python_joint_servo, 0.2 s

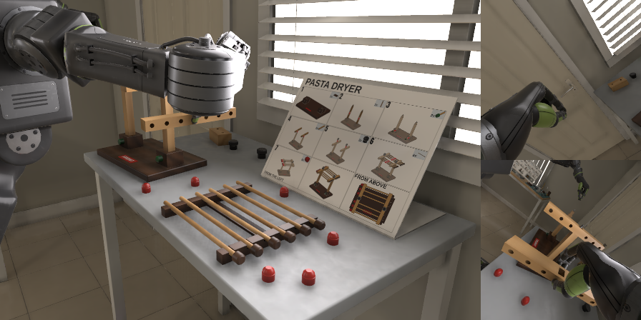R joints 36 81 -36 123 122 -54 -50, 356 -213 188, 7 28 -96, 23 93 29, 23, tips 15 27 124, 23 65 125, 7 65 125, -10 41 57, -22 40 52. L joints 82 91 -61 117 -90 47 -170, 471 349 337, 40 -14 -91, -85 31 -42, 0, tips 14 -45 124, 17 -53 125, 6 -45 63, -10 -43 56, -22 -42 51. Torso joints 470. Base. Camera -297 -926 401, 72 61 -33, 65 -76 0
right.servo_j([0.625, 1.416, -0.633, 2.141, 2.130, -0.937, -0.878])
right.gripper.move(0.023)
right.move_thumb(0.015, 0.027, 0.124)
right.move_index(0.023, 0.065, 0.125)
right.move_middle(0.007, 0.065, 0.125)
right.move_ring(-0.010, 0.041, 0.057)
right.move_little(-0.022, 0.040, 0.052)
left.servo_j([1.434, 1.581, -1.073, 2.044, -1.570, 0.820, -2.963])
left.gripper.move(0.000)
left.move_thumb(0.014, -0.045, 0.124)
left.move_index(0.017, -0.053, 0.125)
left.move_middle(0.006, -0.045, 0.063)
left.move_ring(-0.010, -0.043, 0.056)
left.move_little(-0.022, -0.042, 0.051)
torso.move(0.470)
base.move(0.000, 0.000, 0.000)

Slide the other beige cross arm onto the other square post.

right.servo_j([0.800, 1.322, -0.605, 2.175, 2.077, -1.054, -0.649])
right.gripper.move(0.009)
right.move_thumb(0.017, 0.049, 0.117)
right.move_index(0.022, 0.055, 0.122)
right.move_middle(0.006, 0.056, 0.121)
right.move_ring(-0.010, 0.042, 0.056)
right.move_little(-0.021, 0.041, 0.052)
left.servo_j([1.434, 1.581, -1.072, 2.043, -1.569, 0.820, -2.964])
left.move_thumb(0.017, -0.066, 0.114)
left.move_index(0.021, -0.031, 0.115)
left.move_middle(0.006, -0.044, 0.063)
left.move_little(-0.021, -0.041, 0.051)
